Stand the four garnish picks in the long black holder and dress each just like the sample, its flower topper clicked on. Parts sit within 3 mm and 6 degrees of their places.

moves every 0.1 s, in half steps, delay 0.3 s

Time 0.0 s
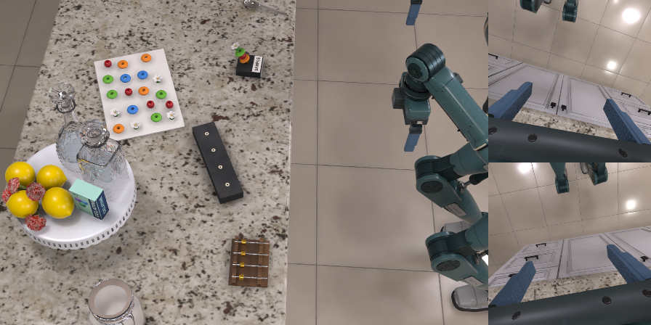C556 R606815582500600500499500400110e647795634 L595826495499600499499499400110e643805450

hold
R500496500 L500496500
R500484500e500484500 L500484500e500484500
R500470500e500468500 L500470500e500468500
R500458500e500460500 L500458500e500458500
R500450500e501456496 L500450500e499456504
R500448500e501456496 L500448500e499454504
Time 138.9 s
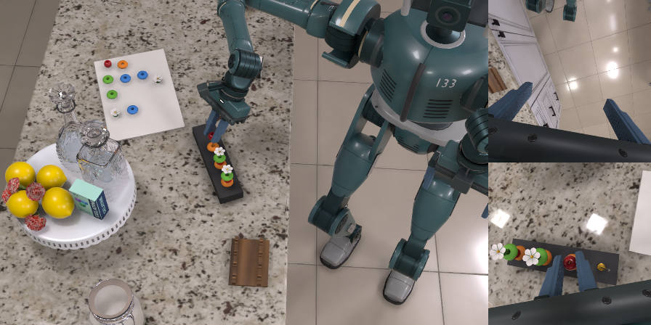C556 R483860515462587468437500577019e498820606 L605796430500600499583499445110e669774445

R500502500500500500515
R500500500500500500510
hold
hold
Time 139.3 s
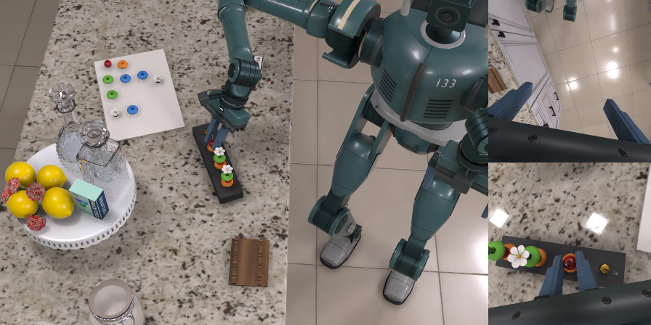C556 R483866515462587468436500577019e498821607 L605796430500600499583499445110e669774445

hold
hold
R502474501
R502446504
R487430516500504500500
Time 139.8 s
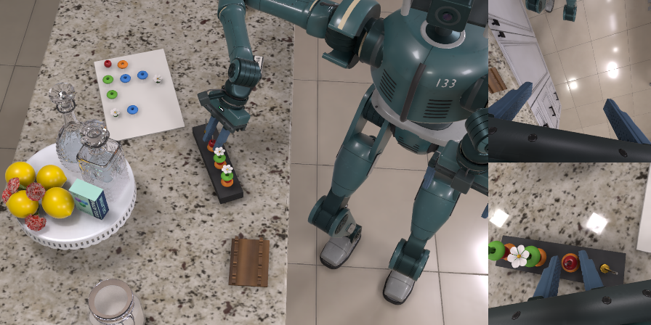C556 R483866515462587468437500577029e498821607 L605796430500600499583499445110e669774445

R467432532500510500511
R438458548500516500500
R418486557500522500500
R410502564502524501500
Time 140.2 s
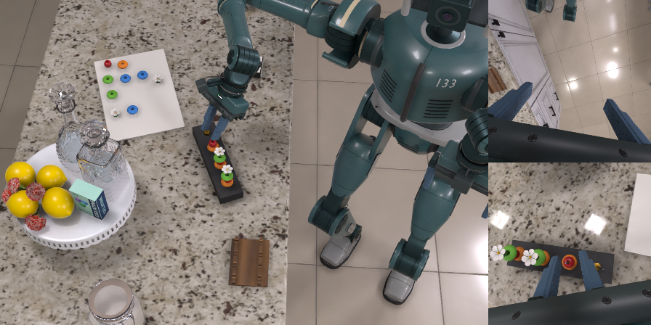C556 R481854517461587469438500578029e499820608 L605796430500600499583499445110e669774445

R412504565502524501500
R410504564500524500500
R409506563500524500500
R409508563500524500500
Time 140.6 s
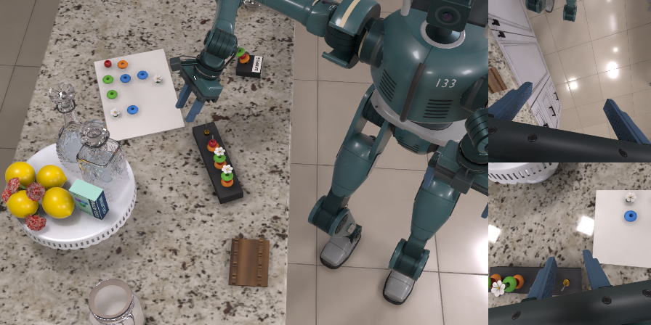C556 R464851530456587475451500587040e503821614 L605796430500600499583499445110e669774445

R409510563502524501500
R413518561500524503500
R414528559499524502500
R416540561500522500500
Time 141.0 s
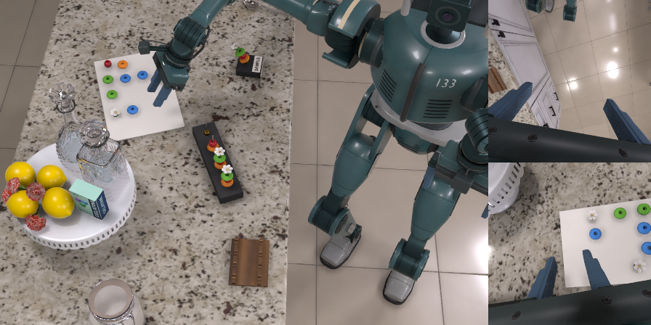C556 R444853544454587484467500595040e505821617 L605796430500600499583499445110e670774445

R420546559502520501500
R429546551500520503500
R439542541499516502500
R458532527500512500500
